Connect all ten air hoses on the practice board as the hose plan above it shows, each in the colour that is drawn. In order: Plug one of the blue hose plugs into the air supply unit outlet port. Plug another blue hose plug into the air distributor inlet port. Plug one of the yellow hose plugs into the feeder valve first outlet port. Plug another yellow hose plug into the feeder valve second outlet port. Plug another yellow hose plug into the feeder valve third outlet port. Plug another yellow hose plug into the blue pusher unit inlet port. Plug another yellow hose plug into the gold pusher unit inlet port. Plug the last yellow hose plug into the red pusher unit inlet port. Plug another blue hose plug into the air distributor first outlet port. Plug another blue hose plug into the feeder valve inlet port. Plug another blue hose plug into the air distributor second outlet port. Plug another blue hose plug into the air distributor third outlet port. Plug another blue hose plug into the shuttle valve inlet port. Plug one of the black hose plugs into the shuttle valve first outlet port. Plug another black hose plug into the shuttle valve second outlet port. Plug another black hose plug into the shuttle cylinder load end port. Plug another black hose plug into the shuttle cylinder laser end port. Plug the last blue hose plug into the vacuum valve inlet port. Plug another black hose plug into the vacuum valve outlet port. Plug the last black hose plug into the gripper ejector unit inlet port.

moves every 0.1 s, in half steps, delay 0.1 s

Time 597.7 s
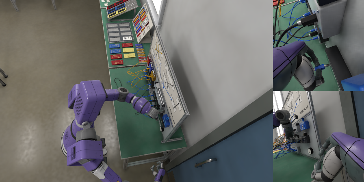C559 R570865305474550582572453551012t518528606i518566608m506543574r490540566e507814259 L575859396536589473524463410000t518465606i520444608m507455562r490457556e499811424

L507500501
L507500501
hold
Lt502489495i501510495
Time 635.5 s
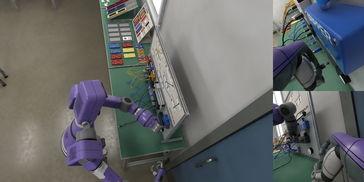C559 R570865305474550582572453552012t518528606i518566608m506543574r490540566e507814259 L576857382520598497512494401000t519465606i519445608m506455563r490456556e508806400

L504502498e504490498
hold
hold
hold
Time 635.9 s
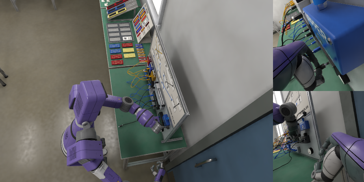C559 R570865305474550582572453551012t518528606i518566608m506543574r490540566e507814259 L576857382520598497512494401000t519465606i519445608m506455563r490456556e508805400

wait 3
Lt500493496i502508495
L500498503
hold
L501498501
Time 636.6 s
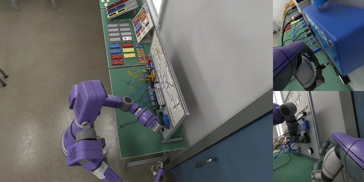C559 R570865305474550582572453551012t518528606i518566608m506543574r490540566e507814259 L576857382520598497512494401000t519465606i520444608m506455563r490456556e508805400

L503500500e503488500
L504500501
L506500503t500491496i501509494
L507500501t501489495i501510493e504488498
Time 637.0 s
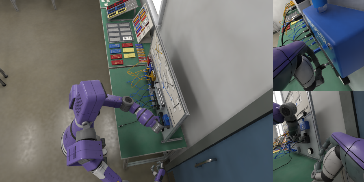C559 R570865305474550582572453551012t518528606i518566608m506543574r490540566e508814259 L577857382520598497512494401000t518465606i520444608m506455563r490456556e509803400

L507500501t502487493i502512491
Lt503486492i503514490
L504500501t503484491i503516489
Lt504482489i504517487
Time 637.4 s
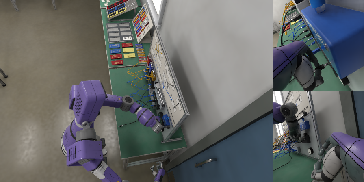C559 R569865305474550582572453551012t518528606i518566608m506543574r490540566e507814259 L577857383520598497512494401000t517465606i519445608m506455563r490456556e509802400

hold
hold
hold
L501500501
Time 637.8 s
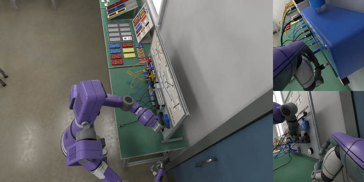C559 R569865305474550582572453551012t518528606i518566608m506543574r490540566e508814259 L577857383520598497512494401000t517465606i519445607m506455563r490456556e509802400

L500500500
L499500499
L496500499
Lt503483490i503515490
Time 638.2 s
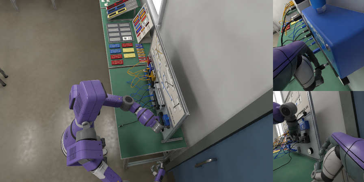C559 R570865305474550582572453551012t518528606i518566608m506543574r490540566e508814259 L577857382520598497512494401000t517465606i519445607m506455563r490456556e509802401

Lt503487493i502511493m500499499
Lt502492496i501507496r500500499
hold
hold
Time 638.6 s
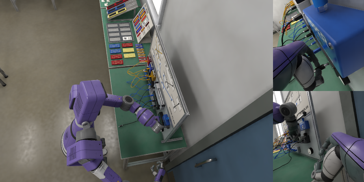C559 R570865305474550582572453551012t518528606i518566608m506543574r490540566e508814259 L577857382520598497512494401001t517465606i519445607m506455562r490456555e509802401

Lr500500501
hold
L500502500499500501500
hold
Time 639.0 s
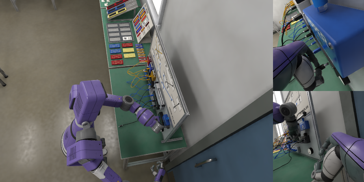C559 R570865305474550582572453551012t518528606i518566608m506543574r490540566e508814259 L577857382520598496512494401001t518465606i519445607m506454562r490456556e509802401

L500502500500498503500
hold
hold
hold
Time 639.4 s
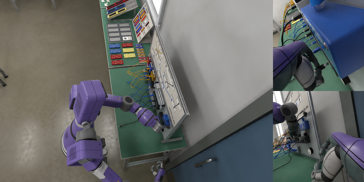C559 R570865305474550582572453551012t518528606i518566608m506543574r490540566e508814259 L577858382518598497513494401001t518465606i519445607m506454562r490456556e509802400

hold
hold
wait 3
Le503490503
L503498500
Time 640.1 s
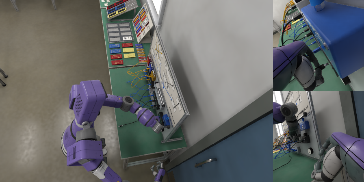C559 R570865305474550582572453551012t518528606i518566608m506543574r490540566e508814259 L577858382518598497513494401000t518465606i519445607m506454562r490456556e509802400

L504498501
L506500500e504488498
hold
L504498501
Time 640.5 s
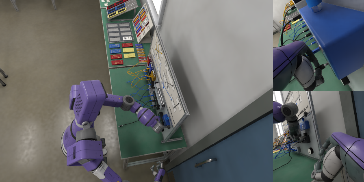C559 R569865305473550582572453552012t518528606i518566608m506543574r490540566e508814259 L578858383518598497513494401000t518465606i519445607m506454562r490456556e510799400

Le503490497
hold
Lt501491495i502509494m500500501
L501500501t501488494i502511493
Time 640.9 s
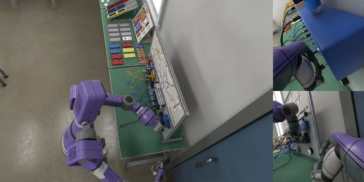C559 R570865305474550582572453551012t518528606i518566608m506543574r490540566e508814259 L578857383518598497513494401000t518465606i519445608m506454562r490456556e510798399

Lt501492496i502508495
Lt501491496i501509494
Lt502489494i500512491
Lt502491495i501510493m500500499
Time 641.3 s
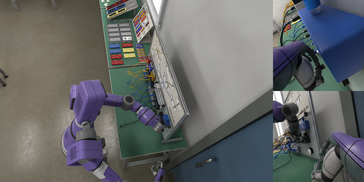C559 R570865305474550582572453551012t518528606i518566608m506543574r490540566e508814259 L578857383518598497513494401000t518465606i520444608m506454563r490456556e510798400

Li501510493
Lt501493496i499509494
Lt501491495i497511491
Lt502492496i500510493
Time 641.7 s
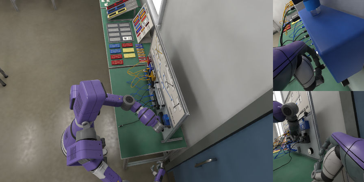C559 R570865305474550582572453551012t518528606i518566608m506543574r490540566e508814259 L578857383518598497513494401001t518465606i520444608m506454562r490456556e510798400

Lt502492496i501508495
hold
Lt501490495i500510493m500500501
Lt502492496i502508495
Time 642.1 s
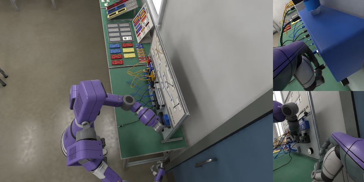C559 R570865305474550582572453551012t518528606i518566608m506543574r490540566e508814259 L578857383518598497513494401001t519465606i519444607m506454562r490456556e510798400

L501500501t501491496i501509495
L507498501t501487494i501513492
L509500502500500497500t501489495i501510494m500500499
L511500502t502488494i502511493
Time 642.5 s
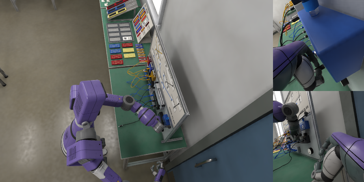C559 R569865305474550582572453551012t518528606i518566608m506543574r490540566e508814259 L579857383519598497513494401001t518465606i519444608m506454563r490456556e510797399

L511502502t502486492i503513492
L511500502501500499500t503483490i503516489
L513498501501500496500t504481488i501518486m500500501
L511500502t505479486i504519485
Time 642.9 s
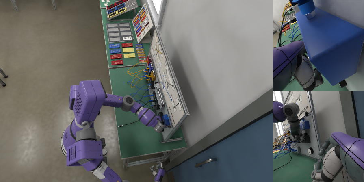C559 R569865305474550582572453551012t518528606i518566608m506543574r490540566e508814259 L580857383520598497513494401001t516465606i519444608m506455562r490456556e511797398

L513500504t506478485i505520484
L514500502
L514500502500500497500
hold
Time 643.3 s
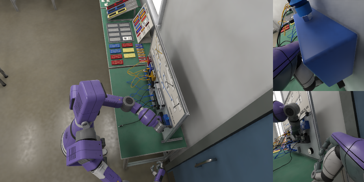C559 R569865305474550582572453551012t518528606i518566608m506543574r490540566e507814259 L581857383521598497513494401001t517465606i519444607m506455563r490456556e511797397

hold
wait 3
L510498501
L506498500
L503498500
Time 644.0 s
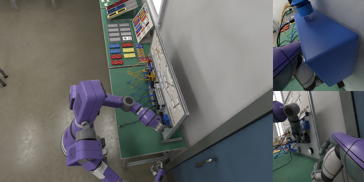C559 R569865305474550582572453551012t518528606i518566608m506543574r490540566e508814259 L581857383522598497513494401001t517465607i519444607m506454563r490456556e511797397

L500498500
L497498497
L494498497
hold
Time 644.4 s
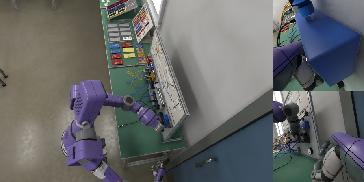C559 R570865305474550582572453551012t518528606i518566608m506543574r490540566e508814259 L581857383522597497513494401001t517465607i519444607m506454563r490456556e511797398

hold
hold
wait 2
L500498500
L503500500t503482489i503516490
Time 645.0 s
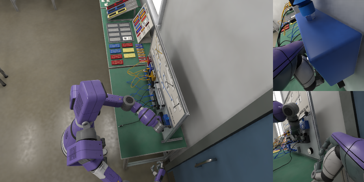C559 R570865305474550582572453551012t518528606i518566608m506543574r490540566e508814259 L581857383522598497513494401001t518465607i519444607m506454563r490456556e510798399

Lt501493497i501506497
Lt500501500i500499500
Lt500502500
L501500501t501503500i500498500
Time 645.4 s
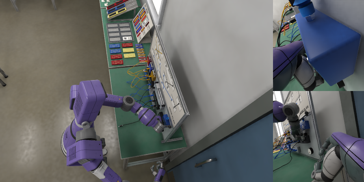C559 R570865305474550582572453551012t518528606i518566608m506543574r490540566e507814259 L581857383522597497513494401002t518466607i519443608m506454563r490456556e510797398

Li500498500
Lt500505501i499494500m500501502r500501502
L500500500t499503500m500501505r500502505
Li499496500m500500506r500501505
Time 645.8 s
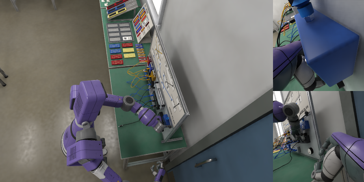C559 R570865305474550582572453551012t518528606i518566608m506543574r490540566e508814259 L581857383522597497513494401009t518471607i518438608m506455565r490458558e511797398

Lm500500506r500501505
Lm500501505r500501505
Lm500500502
Lm500500502r500501503
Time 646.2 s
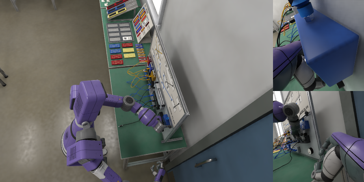C559 R570865305474550582572453551012t518528606i518566608m506543574r490540566e508814259 L581857383522597497513494401010t518471607i518436608m506456572r490459565e511797398

Lm500500502
hold
L497500500
L483494495500502500500m500500501
L468490490497506500500
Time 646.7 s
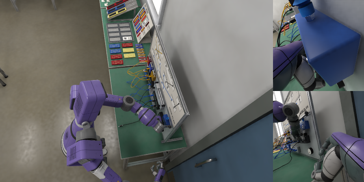C559 R570865305474550582572453551012t518528606i518566608m506543574r490540566e508814259 L580856383522597497512494401010t518471607i518436608m506456574r490460566e510798400

L458486481493514499500
L452484472491520498500e490502561
L453484471490526496500
L459490473491530498500
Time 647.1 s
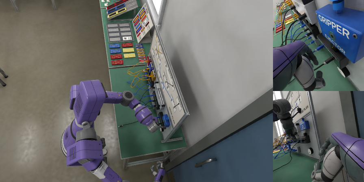C559 R570865305474550582572453551012t518528606i518566608m506543574r490540566e508814259 L570853377524596488497488401010t518471607i518436608m506456574r490460566e508799413

L464498477497532500500
L465502482499532501500
L465504484499532501500
L465504484501532501500
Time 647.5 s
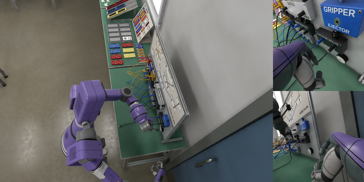C559 R570865305474550582572453551012t518528606i518566608m506543574r490540566e508814259 L563853373521596482477487404010t518471607i518436608m506456574r490460566e506800418

L463506485503534500500
L464506486501534501500e491496527
L465506484501532501500
L465502484501532501500
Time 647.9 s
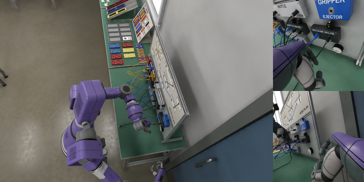C559 R570865305474550582572453551012t518528606i518566608m506543574r490540566e507814259 L554854369515597478451488414010t518471607i518436608m506456574r490460566e504800426

L464504483501534501500
L464504483500534500500
L464508486501532499500
L464510489501532499500e491494522
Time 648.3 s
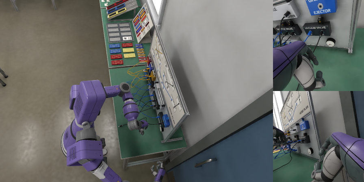C559 R570865305474550582572453551012t518528606i518566608m506543574r490540566e507814259 L547855366510597477433489427010t518471607i518436608m506456574r490460566e502800429

L467512497501532499500
L470514503501534499500i500499500
L469516507501532499500
L469516507500532497500
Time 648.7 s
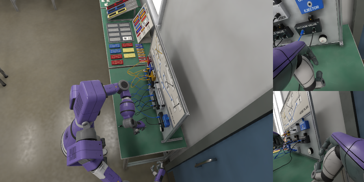C559 R570865305474550582572453551012t518528606i518566608m506543574r490540566e507814259 L540858365506597476417491446010t518471607i518435608m506456574r490460566e499799435

L472514507500532497500
L472516507501532499500e479492532
L471518506500532497500
L472514504500530497500
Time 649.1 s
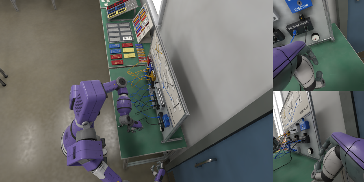C559 R570865305474550582572453551012t518528606i518566608m506543574r490540566e507814259 L533861367502597476406494468010t518471607i518435608m506456574r490460566e494799442

L480510504501518499500
L493504502500506500500
hold
L500498500500500500500
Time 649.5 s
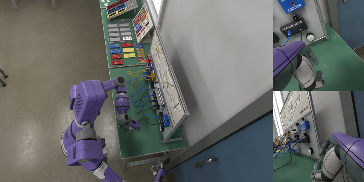C559 R570865305474550582572453551012t518528606i518566608m506543574r490540566e507814259 L529863367500597476402495479010t518471607i518435608m506456574r490460566e491799446

hold
L499502501500502500500
L490508502501514499500
L478514504500526497500e484492521
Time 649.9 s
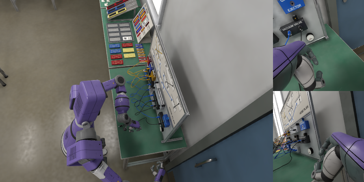C559 R570865305474550582572453551012t518528606i518566608m506543574r490540566e507814259 L529864367500597476402495480010t518471607i518435608m506456574r490460566e491799446

L471514506500532497500
L469514507500532497500
L469516507500532497500
L472518507501532496500t500501500
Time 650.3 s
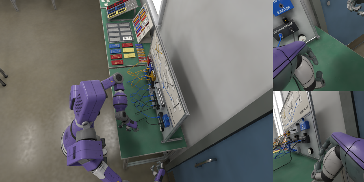C559 R570865305474550582572453551012t518528606i518566608m506543574r490540566e507814259 L522867369496597477400498507010t518471607i518435608m506456574r490460566e485797452

L472518507501532496500
L471518506501532499500
L471518508501532499500e486484515
L474520514501534499500
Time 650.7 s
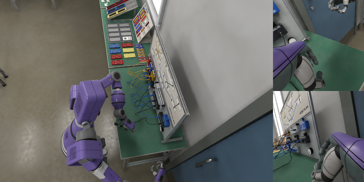C559 R570865305474550582572453551012t518528606i518566608m506543574r490540566e508814259 L515871370493598480405500531011t518471607i518435608m506456574r490460566e481795456

L478520518500532500500
L480524522500532500500
L481522523500534500500
L483522528499532501500
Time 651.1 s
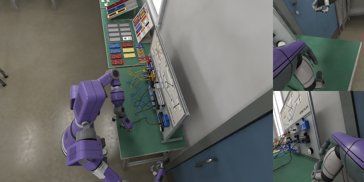C559 R570865305474550582572453551012t518528606i518566608m506543574r490540566e508814260 L510876375489598483416500554011t518471607i518435608m506456574r490460566e478791459

L481520529499532501500
L480520528500532500500
L481520526500532500500
L481520523500530500500
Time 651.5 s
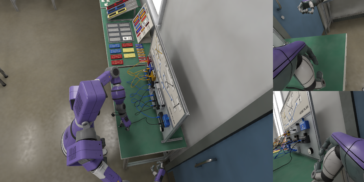C559 R570865305474550582572453551012t518528606i518566608m506543574r490540566e508814259 L506881381485598485432501573011t518471607i518435608m506456574r490460566e479785460

L489512515501520501500
Le501500499
hold
Le482518511
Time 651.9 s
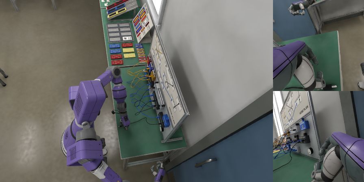C559 R570865305474550582572453551012t518528606i518566608m506543574r490540566e508814260 L504882383483598487439500579011t518471607i518435608m506456574r490460566e480784459

hold
Le478522512
Le471526514
Le471528511
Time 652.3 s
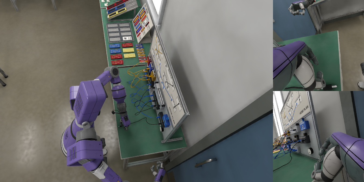C559 R570865305474550582572453552012t518528606i518566608m506543574r490540566e507814259 L504882383483598487438500579011t518471607i518435608m506456574r490460566e475789462

L500500500499500499500e469528510
Le466532510
Le465534509
Le465534506
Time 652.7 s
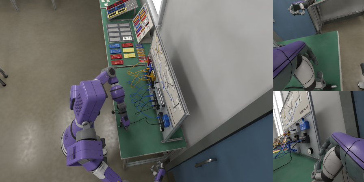C559 R570865305474550582572453551012t518528606i518566608m506543574r490540566e508814259 L504882383484598487438500579011t518471607i518435608m506456574r490460566e470794463

Le466536504
Le466536501
Le465538500
Le464536497
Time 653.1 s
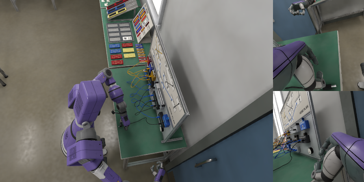C559 R570865305474550582572453551012t518528606i518566608m506543574r490540566e507814259 L505882383484598487438500579011t518471607i518435608m506456574r490460566e461803464

L493508507500508500500i500499500e477524498
L487516518500522500500
L484526526500530500500
L488532527500532500500
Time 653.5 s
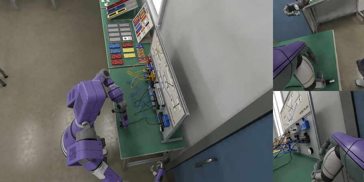C559 R570865305474550582572453552012t518528606i518566608m506543574r490540566e507814259 L502885385482598489447500585011t518471607i518434608m506456574r490460566e458806464

L492532520500528500500
L496522513500520500500
L497512506500510500500
hold
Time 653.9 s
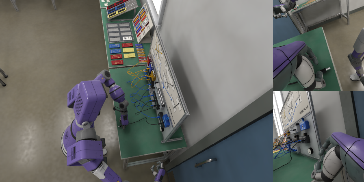C559 R570865305474550582572453551012t518528606i518566608m506543574r490540566e507814259 L501891390480598492464501593011t518471607i518434608m506456574r490460566e460807463

hold
L500502500
L503506503500500503500
L503512506
L502518504500498506500
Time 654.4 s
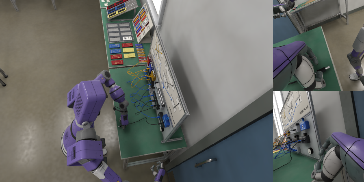C559 R570865305474550582572453551012t518528606i518566608m506543574r490540566e507814259 L501892390479598492464500593011t518471607i518434608m506456574r490460566e461808463

L500522500499498507500
L500518500
L501510501
L501504501
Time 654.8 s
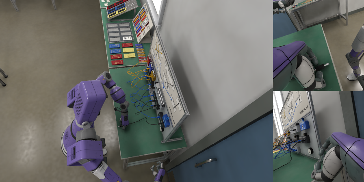C559 R570865305474550582572453551012t518528606i518566608m506543574r490540566e507814259 L501895390476597491463499593011t518471607i518434608m506456574r490460566e461810461

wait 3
L500502500
hold
L500502500
hold
L500502500
hold
Lt500501500
Lt499501500
hold
L500502500
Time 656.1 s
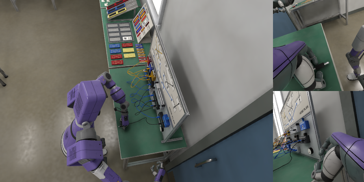C559 R570865305474550582572453551012t518528606i518566608m506543574r490540566e507814259 L501896390476597491463499593012t517472606i517434608m506456574r490460566e462810461

Li499500500
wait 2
L500502500t500496500i500505500
hold
Lt500496500i501505500
Lt500497500i501505500
Li501505500
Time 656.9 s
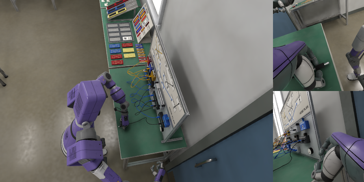C559 R570865305474550582572453551012t518528606i518566608m506543574r490540566e507814259 L501896390476597491463499593007t518469606i518439608m506456574r490460566e462810461

Lt500497500i500505500
Lt500497500i499500500
Lt500500499i500501499r500500499
Lt501498498i501503498m500500497r500500497
